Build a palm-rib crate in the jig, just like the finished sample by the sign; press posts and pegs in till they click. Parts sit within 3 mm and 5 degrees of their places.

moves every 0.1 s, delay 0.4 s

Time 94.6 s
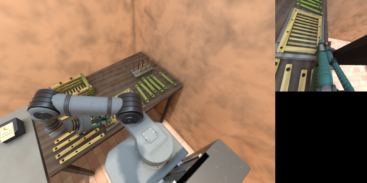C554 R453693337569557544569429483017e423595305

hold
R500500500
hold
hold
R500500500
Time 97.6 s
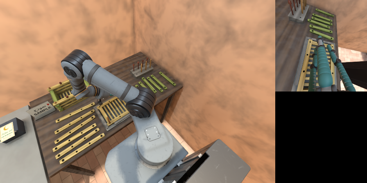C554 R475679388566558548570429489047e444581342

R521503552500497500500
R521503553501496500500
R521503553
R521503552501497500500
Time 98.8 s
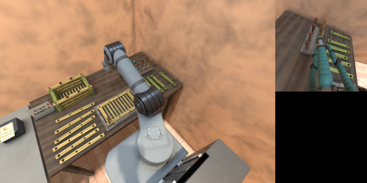C554 R500682449562557554570429495047e473594377

hold
R503503503500500500496
R507506506
R512510510
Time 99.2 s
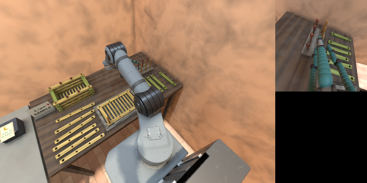C554 R500682451561557554570429496047e474595379

R513513512
R514514512
R514513512
R512510510
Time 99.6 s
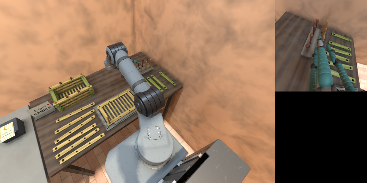C554 R502684453562557554570429496043e475596380

R509507508
R504504504
R501502501500499500500
hold
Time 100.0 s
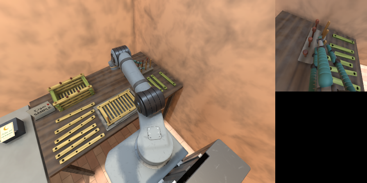C554 R508690458562557554570429495043e479603383

hold
R500500500500500500460
R500500500500500500460
R500500500500500500460
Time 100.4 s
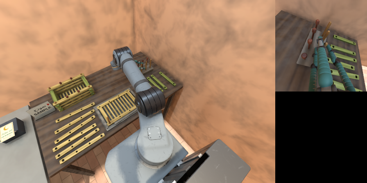C554 R510691460561557555570429496043e481605384

R500499500500500500462
hold
R500500500
hold
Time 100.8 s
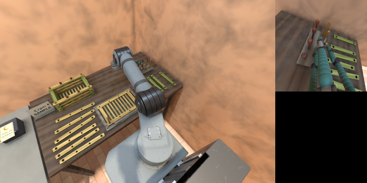C554 R510691460561557555570429496035e481605384

hold
hold
hold
R500499500
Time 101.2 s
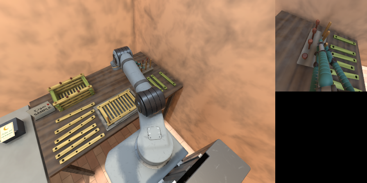C554 R510691460561557555570429496019e481605384

R500492500
R500483500
R500468500
R499458498
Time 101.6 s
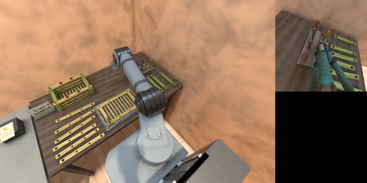C554 R510691460561557555570429496018e481605384

R492456489500501500500
R483462480500502500500
R472479470
R466497463500503499500
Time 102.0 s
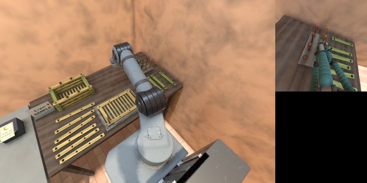C554 R510681460561557555570429496018e482598383

R463507460500503499500
R463509460500503500500
R464508460500503500500
R465508460499503500500
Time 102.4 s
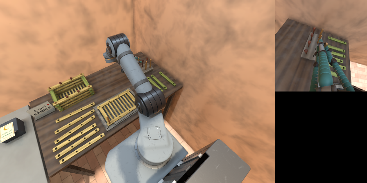C554 R501669450561558554571430495018e479584377

R465508460499503500500
R464508460
R464508460500502500500
R465508460500503500500
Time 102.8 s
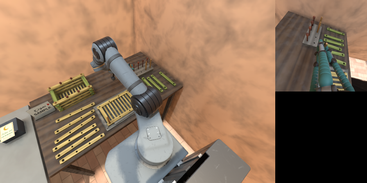C554 R486672433563557552570429492018e465583368

R465508460500503500500
R465508461499503500500
R465508460
R465508460500502500500
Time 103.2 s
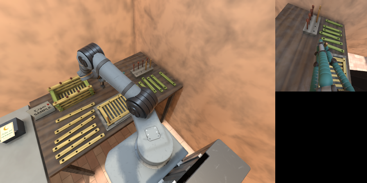C554 R471675415565557550570429490018e452585359

R465508460500502500500
R465508461500503500500
R465508461
R465508461500502501500
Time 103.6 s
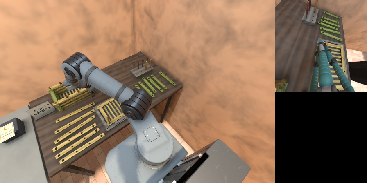C554 R456679398567557548569429488018e439589348

R467507463500502501500
R471508467499502500500
R480510478499501500500
R490511489
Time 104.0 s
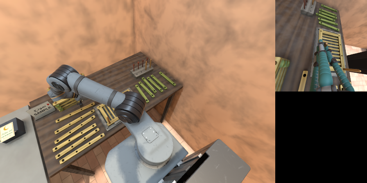C554 R441682381568557546569429485018e428595336

R497507497
hold
hold
hold
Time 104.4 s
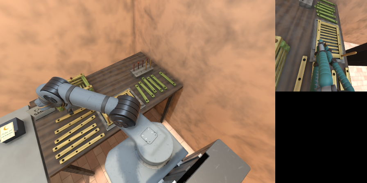C554 R430686369569557544568429484018e420602326

hold
R500501501
R500504501501500500500
R500505501
R500506501501500501500
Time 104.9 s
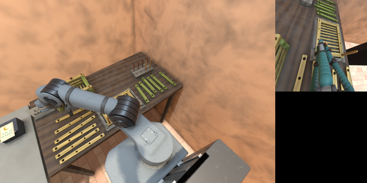C554 R430687369569558544569429484018e419603325

R500506500
R500505500
R499505500
R500505500
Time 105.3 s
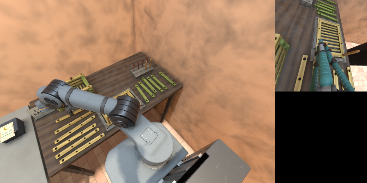C554 R430688369569557544569429483018e419605325

R500506500
R500506500
R500505500
R500504500
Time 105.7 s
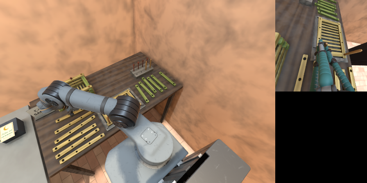C554 R430691369569557544569430483018e419607325

R500504500
R500504500
hold
R500503501
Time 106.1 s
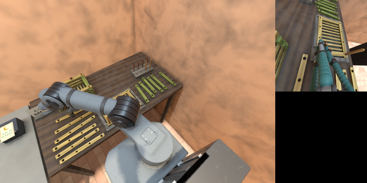C554 R430693369569557544569430483018e419609325

hold
hold
R499500500
R499500500500500500500
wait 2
R500501500500500500528
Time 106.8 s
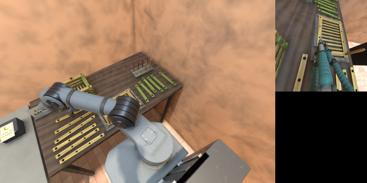C554 R429693369569558544569430483018e418609325

hold
hold
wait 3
R500500500
hold
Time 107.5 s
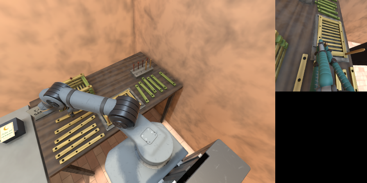C554 R429693369569558544569430484018e418609325

hold
hold
R500497500
R500491500501500500500
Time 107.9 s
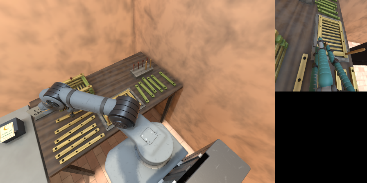C554 R429694369569558544569430484037e419609325

R501480500
R501465500
R502454503
R507451508
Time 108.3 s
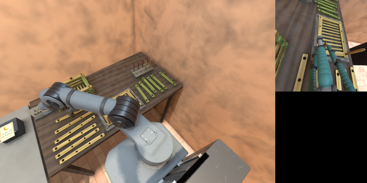C554 R429693369569558544569430484046e419609325

R516458516500500499500
R527476528500499499500
R535492538500498499500
R537501541500498499500
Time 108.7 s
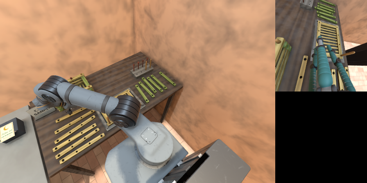C554 R430680370568558545570430483046e421597325

R536503540500498499500
R536504539500498499500
R537504540500498500500
R538504541500498500500
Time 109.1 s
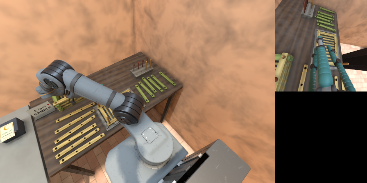C554 R440668381567558546570430485046e429584333

R537504541500497500500
R536504539
R536504539500498500500
R537504540500497500500
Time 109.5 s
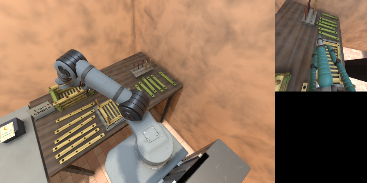C554 R456670398567557548570430487046e439582345

R537504540500497500500
R537504540500498500500
R537504540500498500500
R537504540500497500500
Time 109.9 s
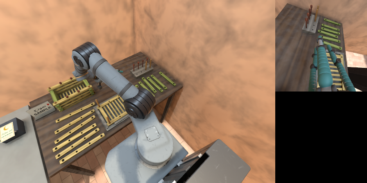C554 R471672415565557550570429489046e451582357

R537504540501497500500
R537504540501497500500
R535506540500497500500
R533510538500497500500
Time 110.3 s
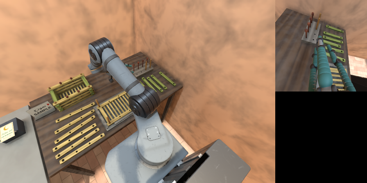C554 R487673432564557551570429492046e463584368

R527514531
R516516517
R504515507
R499508501
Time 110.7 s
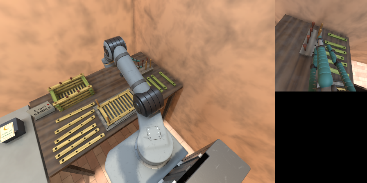C554 R503676449562557553570429494046e476588378

hold
hold
hold
hold
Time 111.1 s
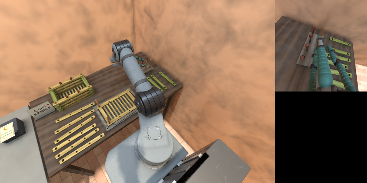C554 R511682458561557554570429496046e482595383

R502503503500499500496
R506506506
R512510509
R514512512
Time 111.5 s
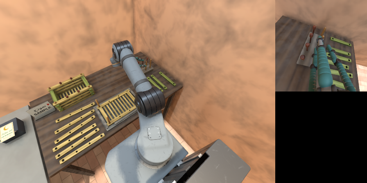C554 R511682458561557555570429495046e482596383

R514514513
R513513512
R511510510
R508507507
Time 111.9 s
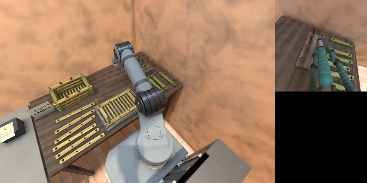C554 R513685461561557555570429496042e484598384

R504504504
hold
R500500500
hold
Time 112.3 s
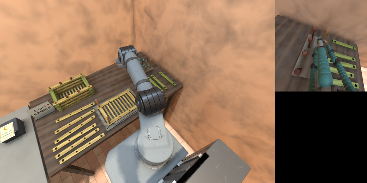C554 R519690465561557555570429496042e488605387

R500500500500500500460
R500500500500500500460
R499500500500500500460
R499500500500500500463
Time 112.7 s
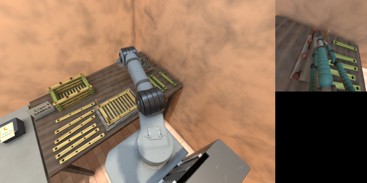C554 R520691467561557555570429496042e489606387

hold
hold
hold
hold
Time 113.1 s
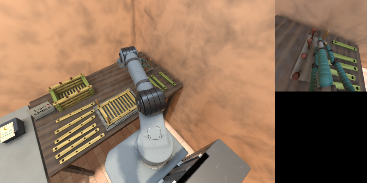C554 R520691466561557555570429496029e489606387

R501500500
hold
R501498500
R501491500
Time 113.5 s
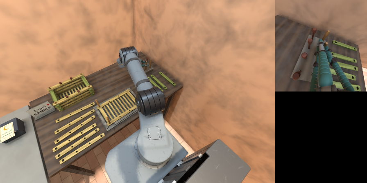C554 R520691467561557555570429496019e489606387

R500481500
R500466499
R499455497500501500500
R498456484499505500500
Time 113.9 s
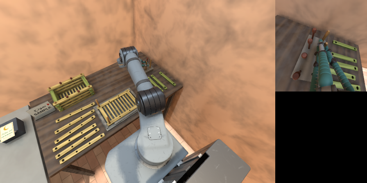C554 R520691466561557555571429496018e489606387

R495467470499509500500
R492486457500513499500
R491502447500517499500
R490510443500518499500
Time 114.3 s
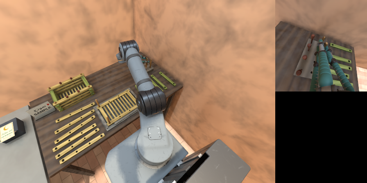C554 R520678466560557555571429496018e490594385

R490512442499518499500
R491511442499518500500
R490512442499518500500
R490512441499518500500
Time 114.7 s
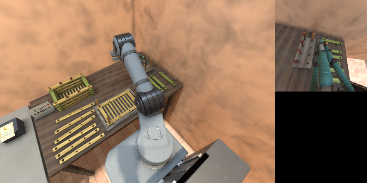C554 R518670449569557545569430484018e484585380

R490512441499518500500
R490511442500518500500
R490511442500518500500
R490512441499518500500
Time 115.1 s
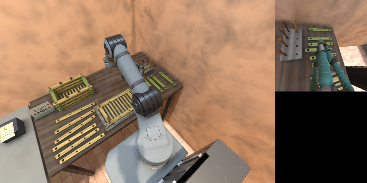C554 R514675425578557526563429468018e474585376

R489512442499518500500
R489511445499518500500
R490511450499516501500
R494512465499511501500
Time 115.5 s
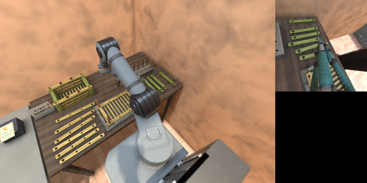C554 R510679401582557506553430453018e466586372

R497512481500506500500
R498508493500503500500
R499504498
hold
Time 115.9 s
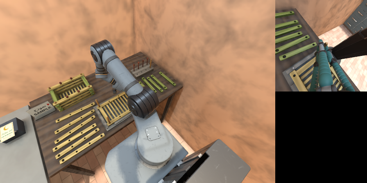C554 R505684378581557487540429442018e461588369

hold
hold
hold
R500501500
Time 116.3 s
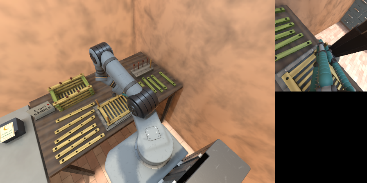C554 R505687373580557482537429440018e460590369

R500503500
R499505501
R499506501500500501500
R500506500
R501505500
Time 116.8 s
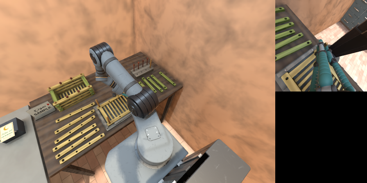C554 R505687373580557482537429440018e460591369

R500505500
R499505500
R500506500
R500506500
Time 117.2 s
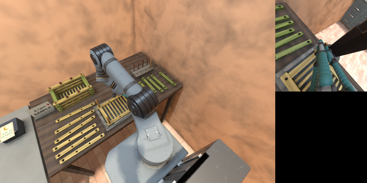C554 R505690373580558482537429440018e459592370

R500505500
R500504500
R500504500
hold
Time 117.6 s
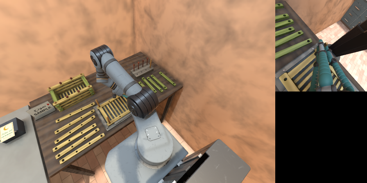C554 R504692373580558482538429440018e459594370

hold
R500500500
hold
hold
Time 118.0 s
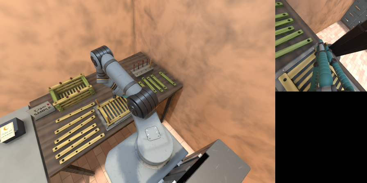C554 R504693373580558482538430440018e459596371

hold
R500500500500500500528
hold
hold
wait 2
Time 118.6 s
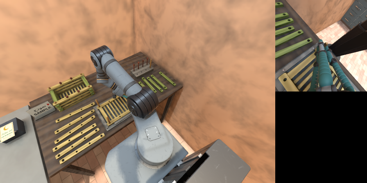C554 R504693373579558482538430440018e459595371

hold
R500499500
R500493500
R500484500500500499500
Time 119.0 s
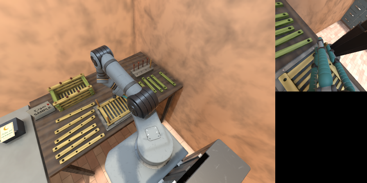C554 R504693373579558482538430440041e459595371

R500469500
R501458503500499500500
R504459515500496500500
R507469529500492499500
